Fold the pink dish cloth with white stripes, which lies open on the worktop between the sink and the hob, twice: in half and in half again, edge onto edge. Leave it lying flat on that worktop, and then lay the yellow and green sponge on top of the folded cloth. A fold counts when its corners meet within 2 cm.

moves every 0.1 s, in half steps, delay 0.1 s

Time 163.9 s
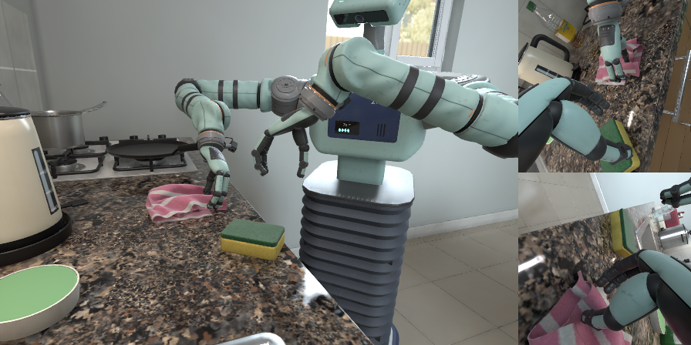C516 R474561405474595482549497413033t513516605i518561605m503562605e445508499 L511537383498600493598500478053t513493605i517429605m504428605e603515376

R496496506506506485500t500504500i500495500m500495500
R496496506506508485500t500504500m500495500
R496494506506508485500i500495500m500495500
R496496508506510487500t500505500i500495500m500495500
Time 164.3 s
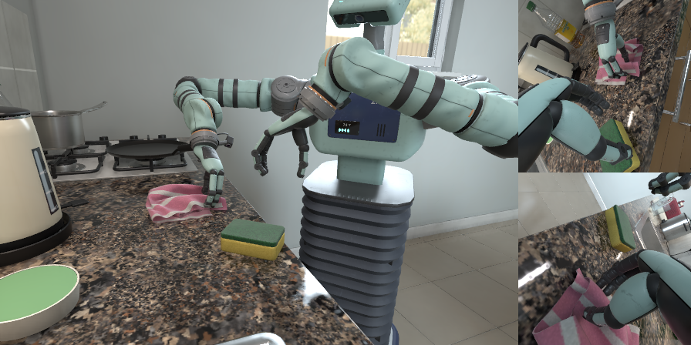C516 R473561406485598487544495410024t513520605i518556605m503557606e445506500 L510537383498600493598500478053t513493605i517429605m504428605e603515376

R497496505504510488500t499504500
R499496503502506493500t499504500
R503498501t500503499i500497499m500498499
R504504501503500501500t500501500i500499500m500499500
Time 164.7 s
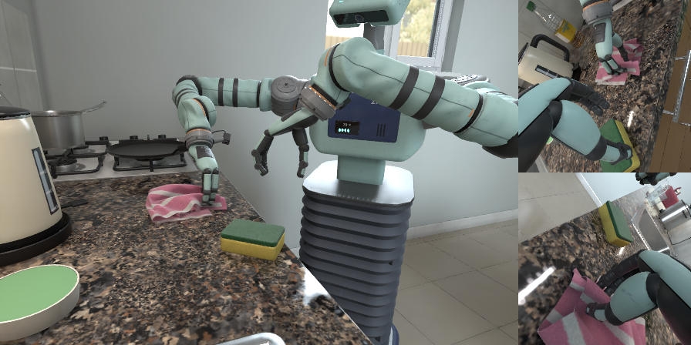C516 R472560407492599491538495408014t513525605i518552605m503552606e445505501 L511537383498600493598500478053t513493605i517429605m504428605e603515376

R504508501505500503500t500501500i500501500
R503508501i500501500
R503506501503500501500
hold
